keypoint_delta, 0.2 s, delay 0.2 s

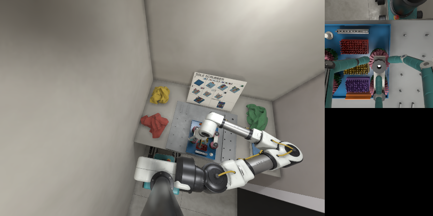R 247 992 181, 0 100 0, -70 0 72, 46, tips 0 -30 200, 25 14 199, -26 15 199. Base. Camera 1907, 0 92 40, 100 1 0

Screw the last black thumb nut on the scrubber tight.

R500500501493500507507500491t500509500i494497500m507496500 B500500500
